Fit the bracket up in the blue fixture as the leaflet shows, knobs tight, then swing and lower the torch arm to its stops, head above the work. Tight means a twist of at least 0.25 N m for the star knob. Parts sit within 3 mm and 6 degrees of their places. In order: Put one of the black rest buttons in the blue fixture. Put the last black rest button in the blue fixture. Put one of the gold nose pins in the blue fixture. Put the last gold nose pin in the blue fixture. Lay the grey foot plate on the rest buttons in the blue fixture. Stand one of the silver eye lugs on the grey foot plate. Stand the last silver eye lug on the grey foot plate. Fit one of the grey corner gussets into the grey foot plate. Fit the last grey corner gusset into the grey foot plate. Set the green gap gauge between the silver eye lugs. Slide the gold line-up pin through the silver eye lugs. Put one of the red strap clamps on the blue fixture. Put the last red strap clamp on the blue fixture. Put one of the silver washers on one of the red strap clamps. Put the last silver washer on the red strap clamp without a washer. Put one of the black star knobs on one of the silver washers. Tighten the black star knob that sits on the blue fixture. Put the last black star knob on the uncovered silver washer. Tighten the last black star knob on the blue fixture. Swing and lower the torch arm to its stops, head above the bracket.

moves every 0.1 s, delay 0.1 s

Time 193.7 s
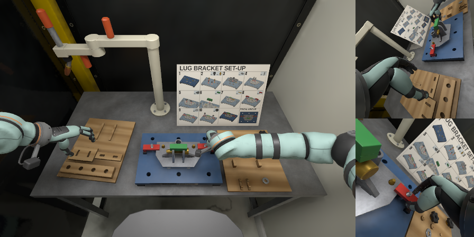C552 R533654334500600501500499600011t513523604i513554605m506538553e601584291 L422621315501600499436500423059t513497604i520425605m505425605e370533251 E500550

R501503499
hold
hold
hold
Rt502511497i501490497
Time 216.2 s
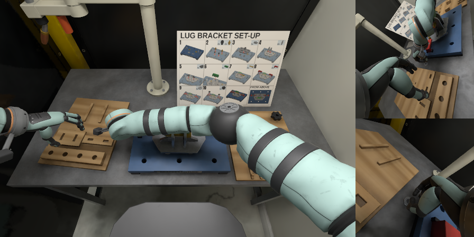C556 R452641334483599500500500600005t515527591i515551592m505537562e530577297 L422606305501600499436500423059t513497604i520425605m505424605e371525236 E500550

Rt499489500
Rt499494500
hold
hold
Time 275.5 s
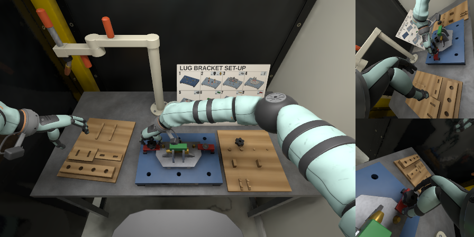C552 R474648333500600500400500501034t513508605i513571605m505536562e558573310 L422608315501600499436500423059t513497604i520425605m505424605e369533243 E500550

Rt500504500i500495500
Rt500504500i500495500
R501498499t500504500i500495500
Rt500504500i500501500
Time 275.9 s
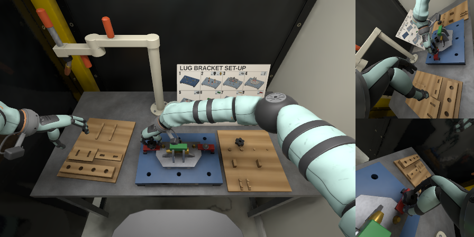C552 R474648333500600500400500501026t513512605i513564605m505536562e558573309 L422608315501600499436500423059t513497604i520425605m505424605e369533243 E500550

Rt500504500i500501500
Rt500504500
Rt500505500
hold
Rt501512497i501488498
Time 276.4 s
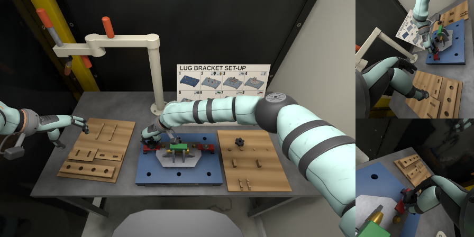C552 R474648333500600500400500501021t513518605i513565605m505536562e558573310 L422608315501600499436500423059t513497604i520425605m505424605e369533243 E500550

Rt502526491i503473492m500500498
Rt504537483i505462484m500500497
R501498499500506500500
R501498499501518500500t505538482i506463483m500500497
R501499499500526500500m500500497e494477506
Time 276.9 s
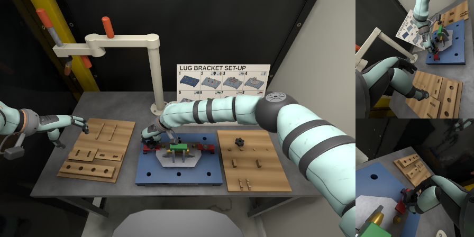C552 R474648333500600500400500504017t512520604i514562605m505536559e558572310 L422608315501600499436500423059t513497604i520425605m505424605e369533243 E500550

R501499498499530500500e504501500
R501499500500534500500
R502498502501538500500t516537483m500500497
R503498503501539500500t521537483i503465484
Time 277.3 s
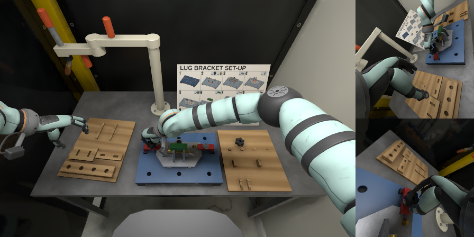C552 R474648333500600499411501546015t500521603i515561605m505536557e560570311 L422608315501600499436500423059t513497604i520425605m505424605e369533244 E500550

R504498503501529500500t524537483
Rt527537483m500501498
R505498502501505499500t528537482i501466483
hold
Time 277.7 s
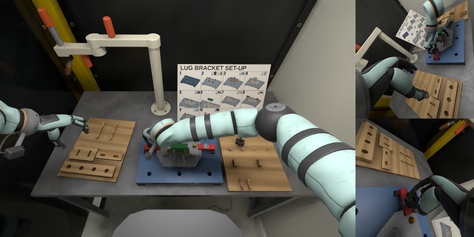C552 R474648333499600500434500575013t496523602i518559605m505537554e561579308 L423608315501600499436500423059t513497604i520425605m505424605e370533244 E500550

Rt530537481
Rt525536484i500466483
Rt514517497i498483495
Rt499500500i501500500
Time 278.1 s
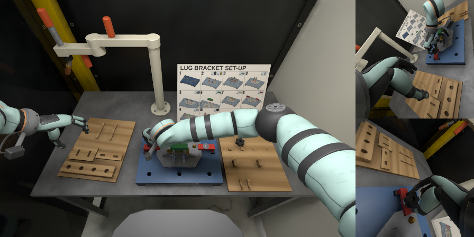C552 R474648333499600500435499576014t497522602i518559605m505538553e560579307 L423608315501600499436500423059t513497604i520425605m505424605e370533243 E500550

Rt499499500i500501500
R504498502t500498500i500501500
Rt500498500i498501500
Rt500496499i500502500
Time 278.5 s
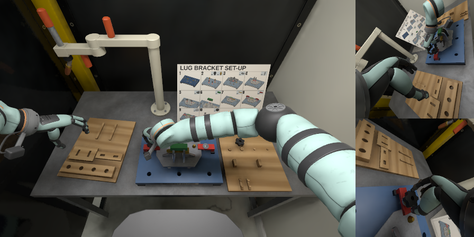C552 R474648334500600500436499577017t496521602i520562605m505538553e560579308 L422608315501600499436500423059t513497604i520425605m505424605e369533243 E500550

Rt507487501i497511500m500499504
Rt511485502i496517500m500499506
Rt513488503i495513500m500499506
Rt510494502i496504500m500500505
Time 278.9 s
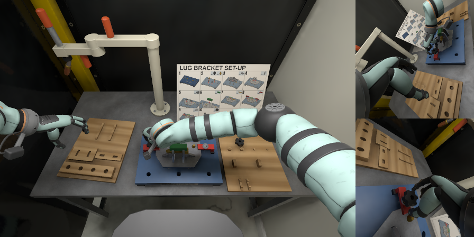C552 R474648333500600500436500577030t502511603i517572606m505537556e559579307 L422608315501600499436500423059t513497604i520425605m505424605e369533243 E500550

Rt506499501i497497500m500500504
Ri498495500
Rt502501500
hold
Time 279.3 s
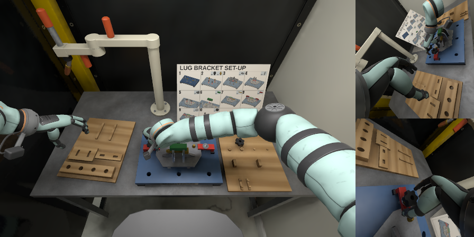C552 R474648333500600500437500577037t511506605i513575606m505536561e559579307 L422608315501600499436500423059t513497604i520425605m505424605e369533243 E500550

Rt501500500
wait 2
R501496499
R501493499
R501490499
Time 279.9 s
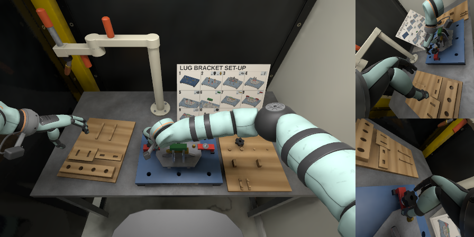C552 R474647333500600500437500577036t512506605i512573606m505536562e559579307 L422608315501600499436500423059t513497604i520425605m505424605e369533243 E500550

R502486499
R506474499500501500500
R513463500500504500500
R529463502500510500500e525476506
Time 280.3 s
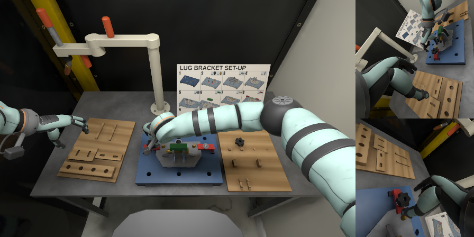C552 R476639334500600500438500578036t513506605i512573606m505536562e562575309 L422608315501600499436500423059t513497604i520425605m505424605e369533243 E500550

R546467505500516500500e537478502
R557479506499520500500e542485497
R562490506499522500500e543491492
R564497506499522500500e542494488
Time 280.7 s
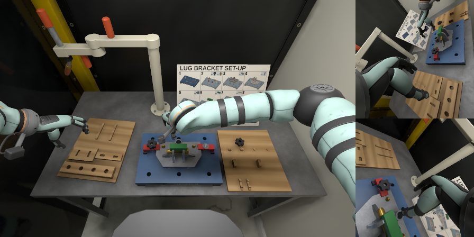C552 R496627336499600500459499591036t513506605i512573606m505536562e577566310 L422608315501600499436500423059t513497604i520425605m505424605e369533243 E500550

R564499507500522499500e540494486
R563499507500523499500e538494484
R564500507499523499500e536493482
R564501507499522499500e535492480
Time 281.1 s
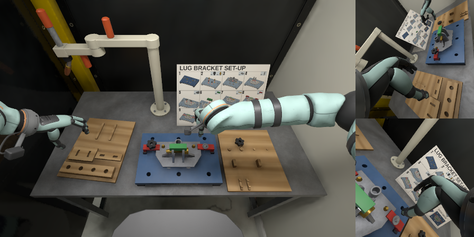C552 R524627340499600500492500600036t513506605i512573606m505536562e595564303 L422608315501600499436500423059t513497604i520425605m505424605e369534243 E500550

R564502506500522499500e532493479
R564507506500523499500e528495479
R562513507500522500500e523498480
R557523506500520500500
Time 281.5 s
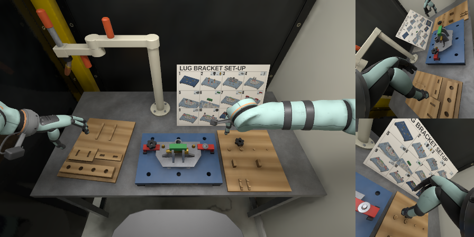C552 R551630343499600500525500597036t513506605i512573606m505536562e610561294 L422608315501600499436500423059t513497604i520425605m505424605e369534243 E500550

R550533505500518499500
R537541503500513499500
R524544501500508499500
R513535500501504499500
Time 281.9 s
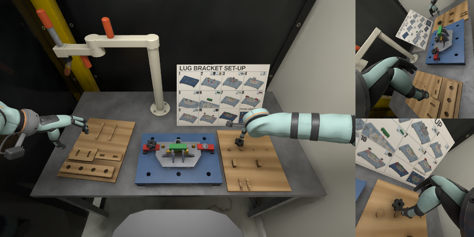C552 R570646346499600499547501588036t513506605i512573606m505536562e615566288 L422608315501600499436500423059t513497604i520425605m505424605e368534243 E500550

R505522500501502500500
R500512499e495506503
R500505499
R500501499
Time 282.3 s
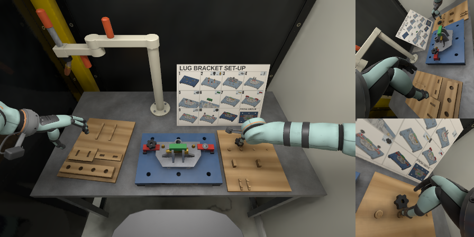C552 R573655346500600500550500587036t513506605i512573606m505536562e613572287 L422608315501600499436500423059t513497604i520425605m505424605e369533243 E500550

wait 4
R500499499
hold
R500499499
hold
hold
R500509499
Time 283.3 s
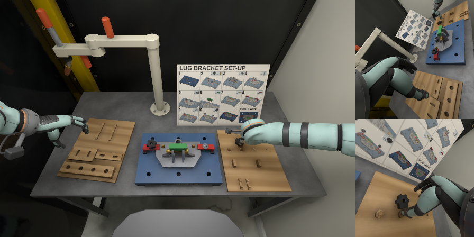C552 R572656346500600500550500587036t513506605i512573606m505536562e613573288 L422608315501600499436500423059t513497604i520425605m505424605e369533243 E500550

R499519499
R499520499500499500500
R500515500
R501508499
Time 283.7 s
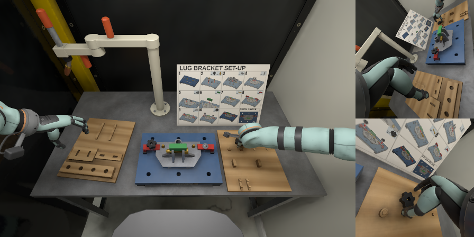C552 R572662346500600500549500587036t513506605i512573606m505536562e610577288 L422608315501600499436500423059t513497604i520425605m505424605e369533243 E500550

hold
hold
Rt500502500i500499500
Rt500507500i500493500
Rt500511500i500489500
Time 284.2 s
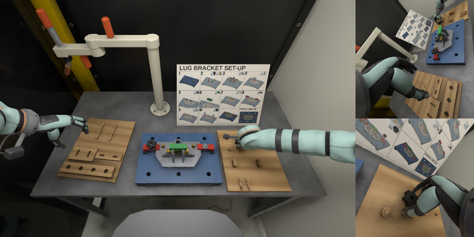C552 R572665346500600500549500587036t513506605i512573606m505536562e610578288 L422608315501600499436500423059t513497604i520425605m505424605e369533243 E500550

Rt500511500i500489500
Rt500510500i500488500
Rt500503500i500498500
Rt500505499i501491498
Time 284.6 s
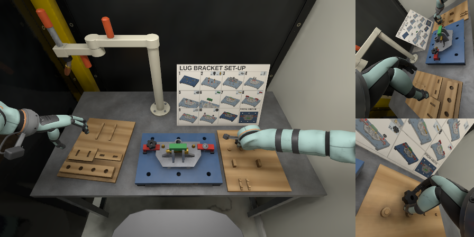C552 R572665346500600500549500587022t513516605i512563606m505536562e610578288 L422608315501600499436500423059t513497604i520425605m505424605e369533243 E500550

R500499499t501513497i502484496m500500498
Rt502519495i503479494m500500497
hold
Rt501522495i503479494m500500497
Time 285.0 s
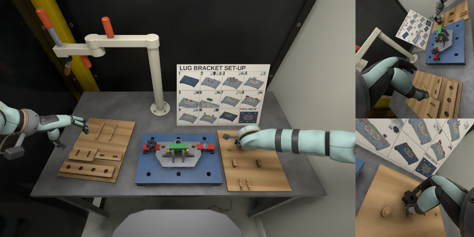C552 R572665346500600500549500587020t513516605i513561605m505536560e610579288 L422608315501600499436500423059t513497604i520425605m505424605e369533243 E500550

Rm500500497
hold
R500496499m500500497
R500493499
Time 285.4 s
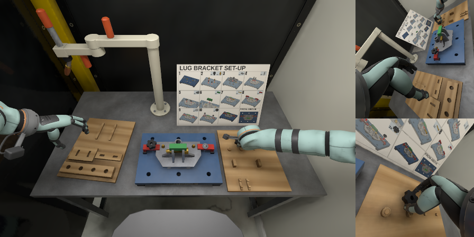C552 R572665346500600500549500587020t513517605i513561605m505536557e610579288 L422608315501600499436500423059t513497604i520425605m505424605e369533243 E500550

R501490499
R501489499m500500498
R501491499
R501494499
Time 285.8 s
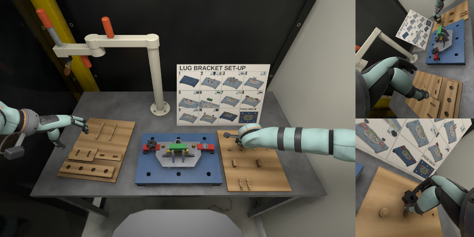C552 R572661346500600500549500587020t513517605i513561605m505536555e611577287 L422608315501600499436500423059t513497604i520425605m505424605e369533243 E500550

Rm500501499
hold
hold
R499487499
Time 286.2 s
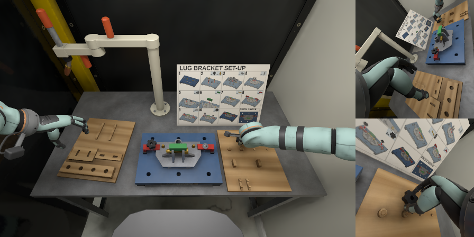C552 R572660346500600500549500587020t513517605i513561605m505537553e611576287 L422608315501600499436500423059t513497604i520425605m505424605e369533243 E500550

R497473498500499500500e505483502
R489461496500494500500e507476503
R478455493500488500500e506475503
R465462489500481500500
